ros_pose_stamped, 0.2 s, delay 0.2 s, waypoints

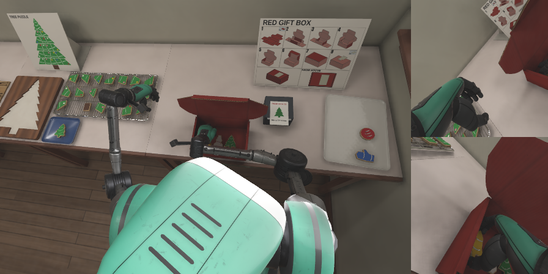R 421 115 819, 1 -5 -100, 100 -2 1, 61, tips 15 8 125, 24 85 126, 6 83 125, -10 43 56, -22 42 51. L 502 338 977, 0 0 -100, -94 35 -1, 36, tips 15 -22 124, 21 -72 126, 4 -72 125, -12 -73 121, -27 -75 109. Base. Camera 65 -44 1764, 36 16 -92, 13 -98 -12
right_pose: {position: {x: 0.4207, y: 0.1147, z: 0.8193}, orientation: {x: 0.713, y: 0.701, z: -0.015, w: 0.023}}
right_gripper: {position: 0.0613}
right_thumb: {thumb_x: 0.0153, thumb_y: 0.0078, thumb_z: 0.1245}
right_index: {index_x: 0.0240, index_y: 0.0846, index_z: 0.1257}
right_middle: {middle_x: 0.0057, middle_y: 0.0835, middle_z: 0.1250}
right_ring: {ring_x: -0.0098, ring_y: 0.0433, ring_z: 0.0556}
right_little: {little_x: -0.0217, little_y: 0.0415, little_z: 0.0507}
left_pose: {position: {x: 0.5022, y: 0.3377, z: 0.9774}, orientation: {x: -0.570, y: 0.821, z: -0.003, w: 0.001}}
left_gripper: {position: 0.0357}
left_thumb: {thumb_x: 0.0148, thumb_y: -0.0215, thumb_z: 0.1244}
left_index: {index_x: 0.0212, index_y: -0.0723, index_z: 0.1258}
left_middle: {middle_x: 0.0039, middle_y: -0.0721, middle_z: 0.1253}
left_ring: {ring_x: -0.0123, ring_y: -0.0729, ring_z: 0.1213}
left_little: {little_x: -0.0275, little_y: -0.0748, little_z: 0.1093}
base: {forward: 0.0000, left: 0.0000, turn_left: 0.000}

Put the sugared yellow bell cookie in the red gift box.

right_pose: {position: {x: 0.4210, y: 0.1150, z: 0.8168}, orientation: {x: 0.713, y: 0.701, z: -0.014, w: 0.023}}
right_gripper: {position: 0.0585}
right_thumb: {thumb_x: 0.0162, thumb_y: 0.0077, thumb_z: 0.1245}
right_index: {index_x: 0.0240, index_y: 0.0846, index_z: 0.1267}
right_middle: {middle_x: 0.0056, middle_y: 0.0824, middle_z: 0.1249}
right_ring: {ring_x: -0.0099, ring_y: 0.0436, ring_z: 0.0554}
right_little: {little_x: -0.0214, little_y: 0.0415, little_z: 0.0507}
left_pose: {position: {x: 0.5024, y: 0.3372, z: 0.9779}, orientation: {x: -0.570, y: 0.822, z: -0.003, w: 0.001}}
left_gripper: {position: 0.0360}
left_thumb: {thumb_x: 0.0150, thumb_y: -0.0213, thumb_z: 0.1239}
left_index: {index_x: 0.0212, index_y: -0.0721, index_z: 0.1248}
left_middle: {middle_x: 0.0039, middle_y: -0.0722, middle_z: 0.1253}
left_ring: {ring_x: -0.0123, ring_y: -0.0722, ring_z: 0.1213}
left_little: {little_x: -0.0277, little_y: -0.0743, little_z: 0.1093}
base: {forward: 0.0002, left: -0.0003, turn_left: 0.000}
